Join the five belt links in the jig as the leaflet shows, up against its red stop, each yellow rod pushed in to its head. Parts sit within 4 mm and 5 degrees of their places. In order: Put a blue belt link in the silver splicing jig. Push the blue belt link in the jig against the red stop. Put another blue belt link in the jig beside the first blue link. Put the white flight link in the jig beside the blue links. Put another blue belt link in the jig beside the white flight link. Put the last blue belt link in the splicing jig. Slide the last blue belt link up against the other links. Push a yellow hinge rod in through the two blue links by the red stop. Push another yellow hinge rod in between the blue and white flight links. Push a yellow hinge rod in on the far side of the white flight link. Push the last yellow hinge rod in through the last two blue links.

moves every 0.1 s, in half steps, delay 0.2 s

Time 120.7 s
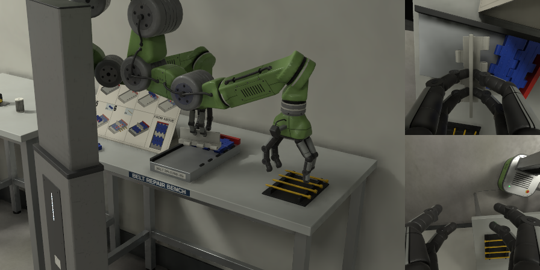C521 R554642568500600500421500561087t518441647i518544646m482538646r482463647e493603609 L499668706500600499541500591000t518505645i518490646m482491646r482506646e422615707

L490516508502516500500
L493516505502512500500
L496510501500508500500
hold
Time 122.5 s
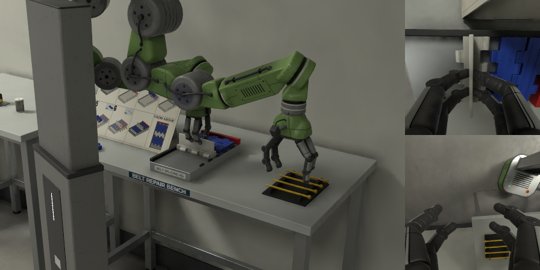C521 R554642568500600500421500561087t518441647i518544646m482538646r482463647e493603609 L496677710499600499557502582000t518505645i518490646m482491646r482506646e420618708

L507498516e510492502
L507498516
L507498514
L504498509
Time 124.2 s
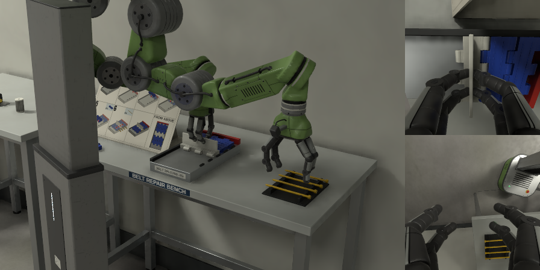C521 R554642568500600500421500561087t518441647i518544646m482538646r482463647e493603609 L499678714499600499557502582000t518505645i518490646m482491646r482506646e423617709

Lt500513498i500492498m500492499r500518505
Lt500519499i500489500m500488500r500519504
Lt500520501i500486502m500486502r500518502
Lt500515502i500483503m500484502r500515500
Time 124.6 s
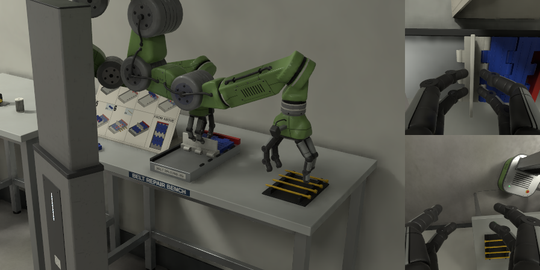C521 R554642568500600500421500561087t518441647i518544646m482538646r482463647e493603609 L499678715499600499557502582020t518520645i518484644m482484645r482519649e423617709

Li500484502m500484501r500515499
Lt500501501i500490501m500485500r500513499
Lm500488500r500514498
Lt500499500m500492500r500514497
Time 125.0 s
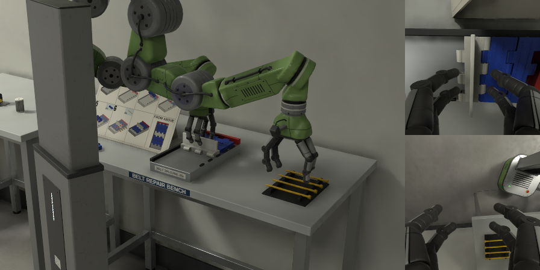C521 R554642568500600500421500561087t518441647i518544646m482538646r482463647e493603609 L499678715499600499557502582055t518538646i518468646m482468647r482538651e423617709

Lr500513497
hold
L498496500
L498480500
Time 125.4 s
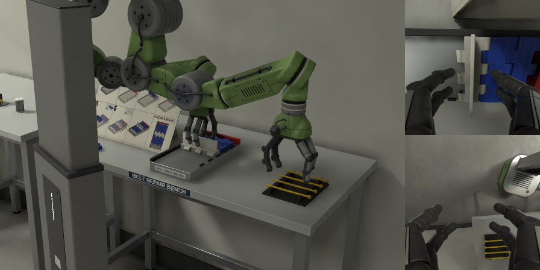C521 R554642568500600500421500561087t518441647i518544646m482538646r482463647e493603609 L499678715499600499557502582059t518538647i518463647m482456647r482554648e423617709

L500460502
L512454511500502500500
L528456522500504500500
L551460541500506500500
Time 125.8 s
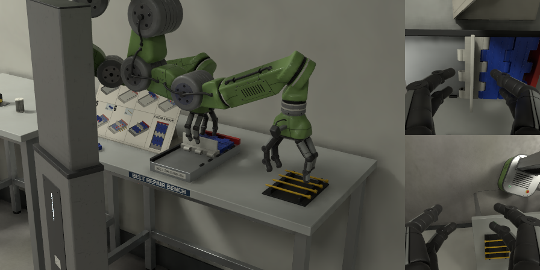C521 R554642568500600500421500561087t518441647i518544646m482538646r482463647e493603609 L499674715499600499557502582059t518537647i518463647m482456647r482558647e423615709

L566462557500506498500
L569470572500506498500
L562480585500508498500
L545490595502508498500
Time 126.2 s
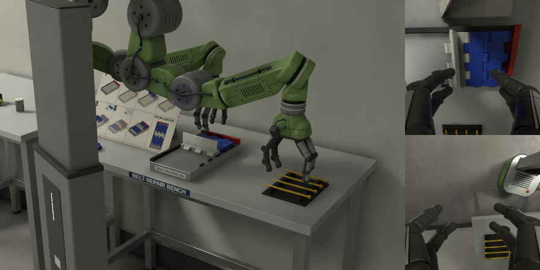C521 R554642568500600500421500561087t518441647i518544646m482538646r482463647e493603609 L509665722499600499560502580059t518537647i518463647m482456647r482558647e434611711

L528498602502508498500
L507506604502508498500
L492512607501506496500
L476516605501506496500
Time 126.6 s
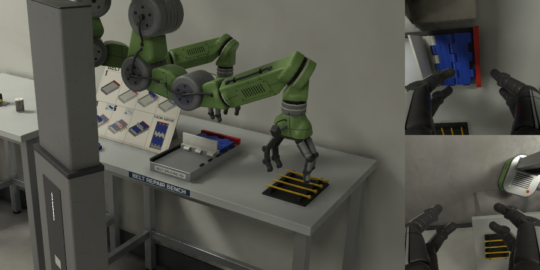C521 R554642568500600500421500561087t518441647i518544646m482538646r482463647e493603609 L520663741498600499565502576059t518537647i518463647m482456647r482559647e447606719

L466518603502508498500e496494540
L457518597502508498500
L450518594502508498500
L442520592502506500500
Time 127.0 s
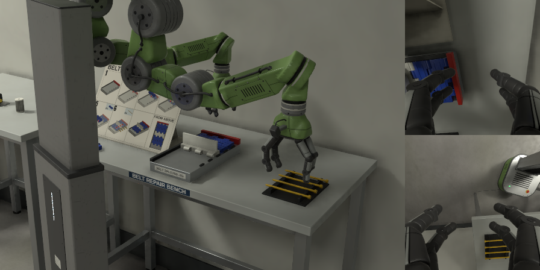C521 R554642568500600500421500561087t518441647i518544646m482538646r482463647e493603609 L517666764499600499569501573059t518537647i518463647m482456647r482559647e449605728

L438518589502506500500
L435516586502508500500
L431518584500508500500
L427516583500506498500
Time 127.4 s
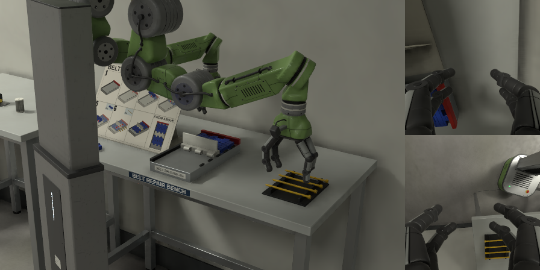C521 R554642568500600500421500561087t518441647i518544646m482538646r482463647e493603609 L506670783500600499572501569059t518537647i518463647m482456647r482559647e446605736

L426516580502506498500
L424516578502508500500
L423516576502508500500
L423514576502508500500
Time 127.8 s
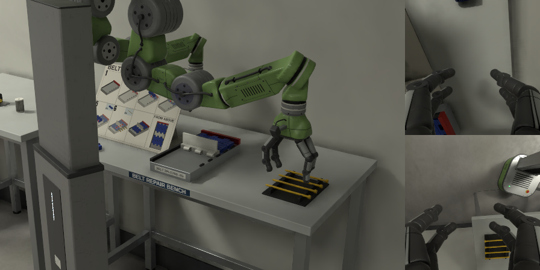C521 R554642568500600500421500561087t518441647i518544646m482538646r482463647e493603609 L492674801501600499576500565059t518537647i518463647m482456647r482559647e441606744

L421514573502506500500e479486543
L420514571502506500500
L420514567502506500500
L426514562502506500500
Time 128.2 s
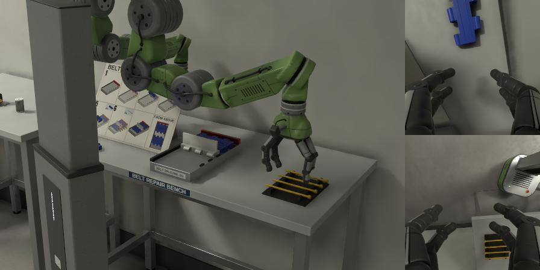C521 R554642568500600500421500561087t518441647i518544646m482538646r482463647e493603609 L476678817500600499579500561059t518537647i518463647m482456647r482559647e436604752

Re500498500 L433510555502506500500e480502539
L444510541500506500500
L459508530
L478504516502502500500
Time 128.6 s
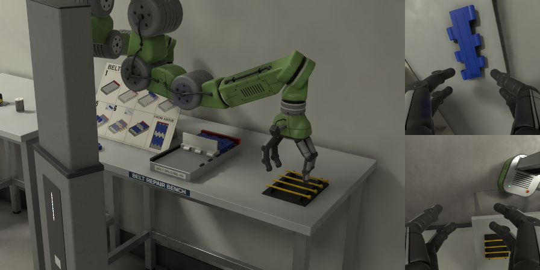C521 R554642568500600500421500561087t518441647i518544646m482538646r482463647e493603609 L461681831500600499582500557059t518537647i518463647m482456647r482559647e431603761

hold
L498498498
hold
hold
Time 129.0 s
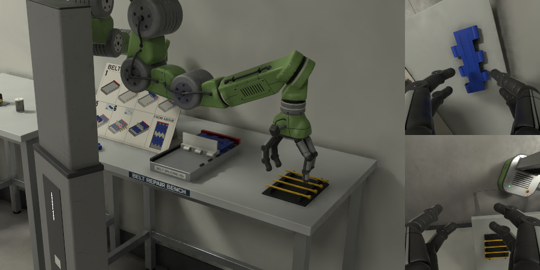C521 R554641569500600500421500561087t518441647i518544646m482538646r482463647e493603609 L455682835500600499583500555059t518537647i518463647m482456647r482559647e430602765

hold
hold
L500498498
hold
hold
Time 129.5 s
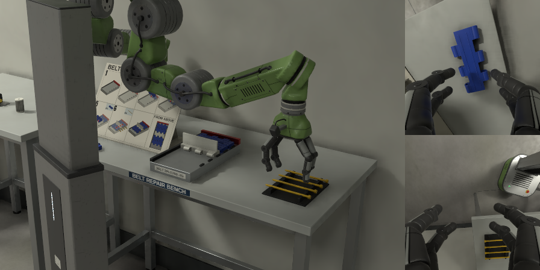C521 R554642568500600500421500561087t518441647i518544646m482538646r482463647e493603609 L455682835500600500583500555059t518537647i518463647m482456647r482559647e430602764

hold
hold
Le503484507
L498500500e504472509
Le504468511
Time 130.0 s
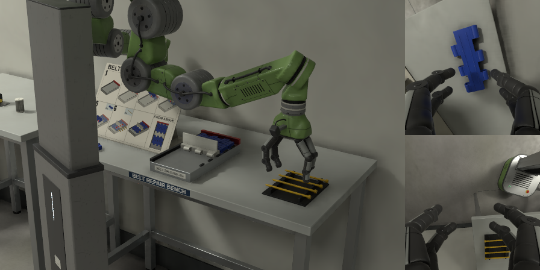C521 R554642568500600500421500561087t518441647i518544646m482538646r482463647e493603609 L455682835500600500583500555059t518537647i518463647m482456647r482559647e430602764

hold
hold
hold
L498498498
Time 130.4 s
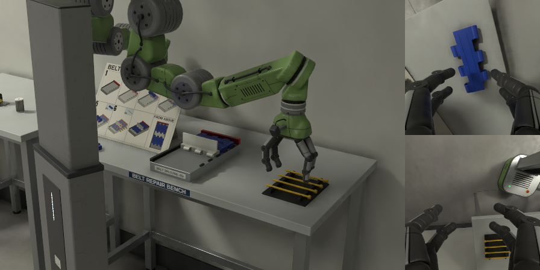C521 R554642568500600500421500561087t518441647i518544646m482538646r482463647e493602609 L455682835500600500583500555059t518537647i518463647m482456647r482559647e430597766

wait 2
L497518495
Re500498500 L495536495e500526500
L495542495
L496538497
L498534498
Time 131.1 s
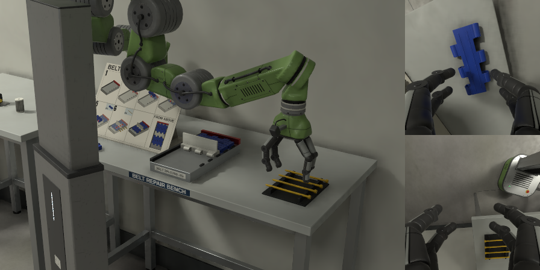C521 R554642568500600500421500561087t518441647i518544646m482538646r482463647e493602609 L455686835500600500583500555059t518537647i518463647m482456647r482559647e430600766

L498530498
L498516498
hold
hold
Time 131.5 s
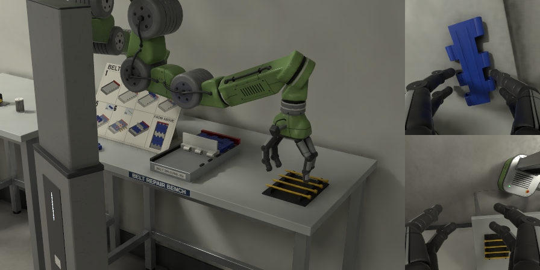C521 R554642568500600500421500561087t518441647i518544646m482538646r482463647e493602609 L455694834500600499583500555059t518537647i518463647m482456647r482559647e431603767

hold
L498502498t500490500i500509500
Lt500485500i500510502
Lt500487500i500510502
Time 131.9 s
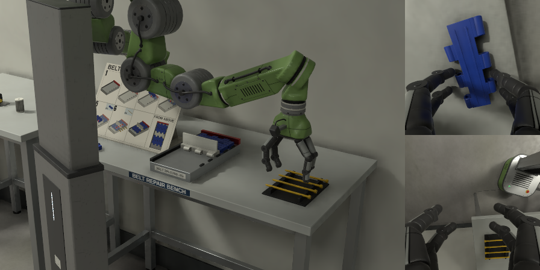C521 R554642568500600500421500561087t518441647i518544646m482538646r482463647e493602609 L455695834500600500583500555059t518537647i518463647m482456647r482559647e430603767

Li500510501
L498500500t500497500i500512500
Lt500499500i500513499
Lt500498500i500514498
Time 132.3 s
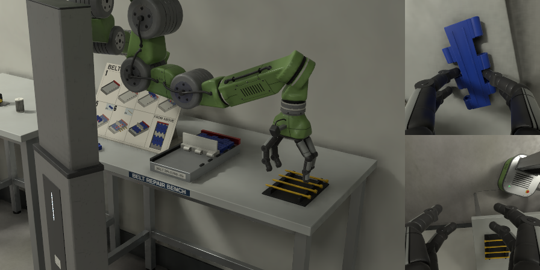C521 R554642568500600500421500561087t518441647i518544646m482538646r482463647e493602609 L455695834500600500583500555035t518524647i518473648m482456647r482559647e431603767

Lt500497499
Lt500494498
Lt500491497
Lt500489496
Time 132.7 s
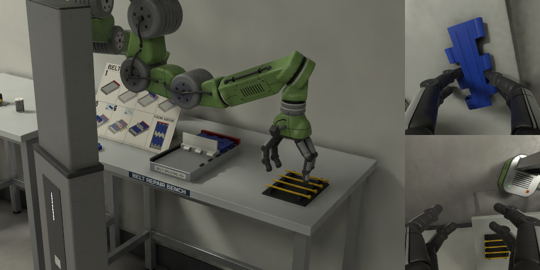C521 R554642568500600500421500561087t518441647i518544646m482538646r482463647e493602609 L455695834500600500583500555031t518526648i518478649m482456647r482559647e431603767

Lt500487496
L498498498t500486496
L498478498e496506489
L501454496e494510480
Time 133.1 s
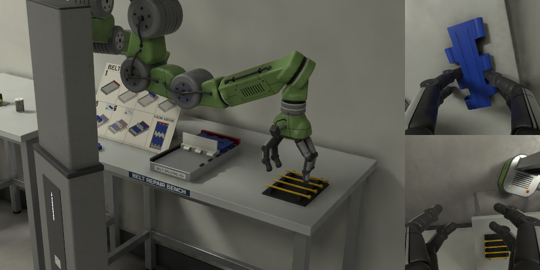C521 R554642568500600500421500561087t518441647i518544646m482538646r482463647e493602609 L455695834500600500583500555030t518524646i518478649m482456647r482559647e431603767

L508430491e497512475
L520418482e503504474
L539420469e512492472
L558432457
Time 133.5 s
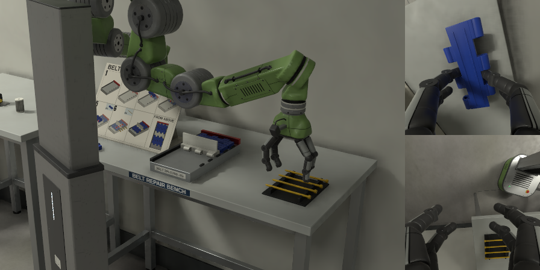C521 R554641569500600500421500561087t518441647i518544646m482538646r482463647e493602609 L456687834500600500583500555030t518521646i518475650m482456647r482559647e430605763

L573450444
L581462435
L584470432498498500500
L585476428
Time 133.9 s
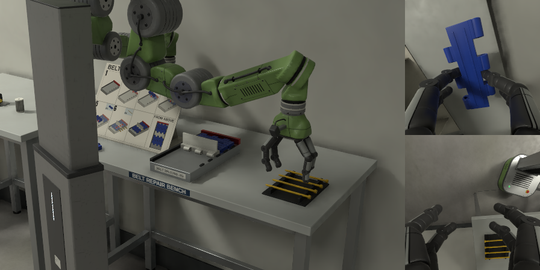C521 R554642568500600500421500561087t518441647i518544646m482538646r482463647e493602609 L467673825500600501583500555030t518521646i518475650m482456647r482559647e433604756

L583480426500498500500
L582484423
L578486420498498500500
L576488420
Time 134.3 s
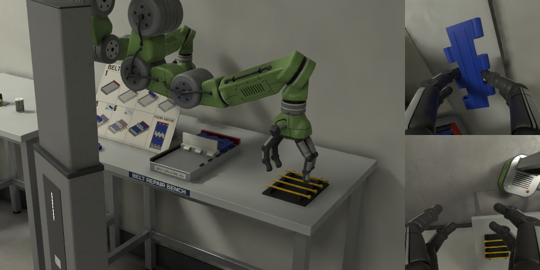C521 R554642568500600500421500561087t518441647i518544646m482538646r482463647e493602609 L483668812500600500583500556030t518520646i518475650m482456647r482559647e439605748

L573490417498498500500
L569490414
L564488411500498500500e524496464
L559488406e522494464
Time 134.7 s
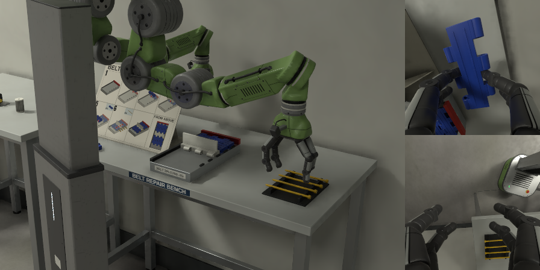C521 R554642568500600500421500561087t518441647i518544646m482538646r482463647e493602609 L501665793500600500582500558030t518520646i518475650m482456647r482559647e445606741

L553488403
L547490402498498498500
L540490398
L533490394498498500500
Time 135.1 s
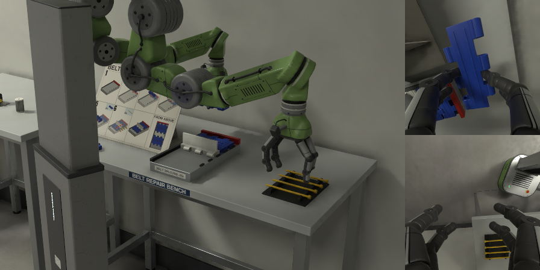C521 R554642568500600500421500561087t518441647i518544646m482538646r482463647e493602609 L515663773499600501581500558030t518520646i518475650m482456647r482559647e449605732

L521488392
L511490392498498500500
L496492391
L486492391e475502456
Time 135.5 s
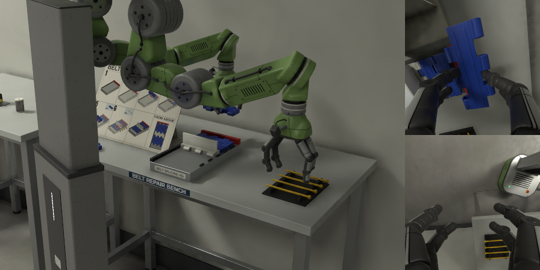C521 R554642568500600500421500561087t518441647i518544646m482538646r482463647e493602609 L522661751500600501580500560030t518520646i518475650m482456647r482559647e450607723

L472496392498498500500e464504458
L461500396e457512462
L449506401e450518465
L442510406500498502500e445518470
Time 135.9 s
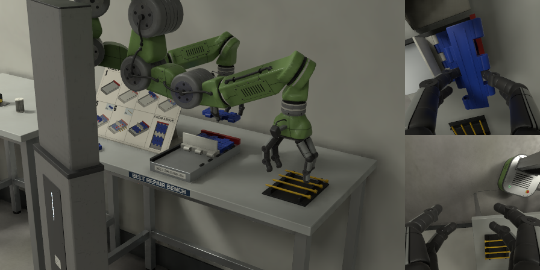C521 R554642568500600500421500561087t518441647i518544646m482538646r482463647e493602609 L520660728500600500579500561030t518520646i518475650m482456647r482559647e444608714

L433518412e437520477
L427526419498498502500e434522482
L425538427e431524489
L428548436
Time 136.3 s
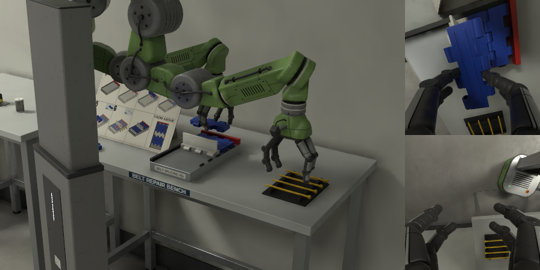C521 R554642568500600500421500561087t518441647i518544646m482538646r482463647e493602610 L510661710500600501579499562030t518520646i518475650m482456647r482559647e432612707

L437558452500498502500
L450562465
L469558481
L484548490498500500500
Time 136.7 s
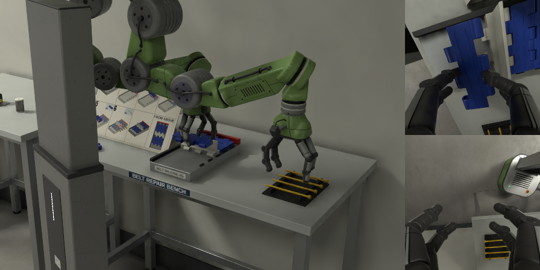C521 R554642568500600500421500561087t518441647i518544646m482538646r482463647e493602609 L494672694500600501578500563030t518520646i518475650m482456647r482559647e418618706

L493526496
L496508501
hold
hold
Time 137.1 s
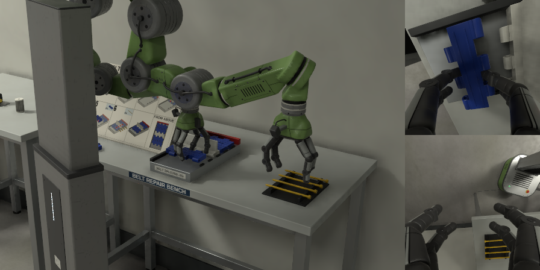C521 R554642568500600500421500561087t518441647i518544646m482538646r482463647e493602609 L490682691500600500578500563030t518520646i518475650m482456647r482559647e414622706

hold
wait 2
L496496501
hold
hold
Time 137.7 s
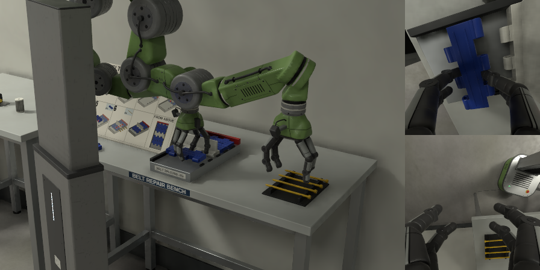C521 R554642568500600500421500561087t518441647i518544646m482538646r482463647e493602609 L490682691500600500578500563030t518520646i518475650m482456647r482559647e414622706

hold
L495500503500498502500
L493504505497498505500
L493506505494498507500
L493504503497498505500
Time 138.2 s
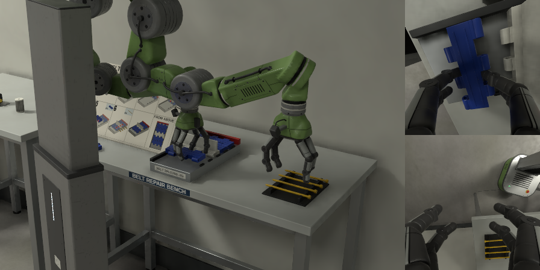C521 R554642568500600500421500561087t518441647i518544646m482538646r482463647e493602609 L489682691499600500577501564030t518520646i518475650m482456647r482559647e414622706

L495502503
L495502503
L495502503
L493504503
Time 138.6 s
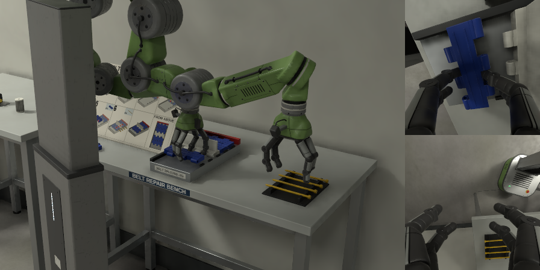C521 R554642568500600500421500561087t518441647i518544646m482538646r482463647e493602609 L488683692496600498576505564030t518520646i518475650m482456647r482559647e415622706

L495510503
L495514503
L493510503
L494506501
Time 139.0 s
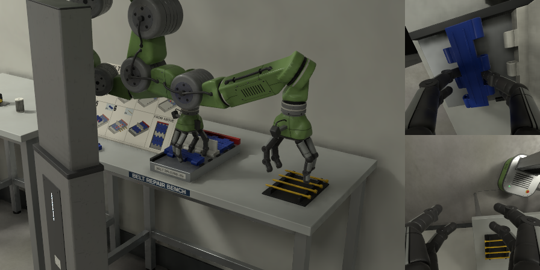C521 R554642568500600500421500561087t518441647i518544646m482538646r482463647e493602609 L488684692496600498576505564030t518520646i518475650m482456647r482559647e415622707

hold
hold
Lt500511500i500490500m500498500
Lt500521500i500485501
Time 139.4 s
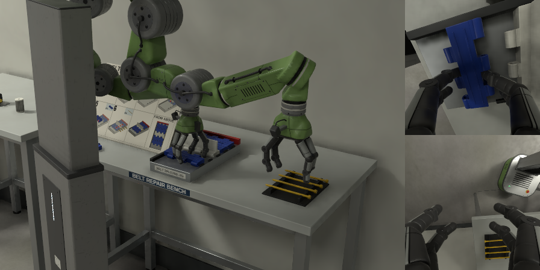C521 R554642568500600500421500561087t518441647i518544646m482538646r482463647e493602610 L488685692496600498576505564030t518520646i518475650m482456647r482559647e415623706

Lt500521500i500484501
Lt500521498i500487500
Lt500504500i500497498
Lt500497501i500499498
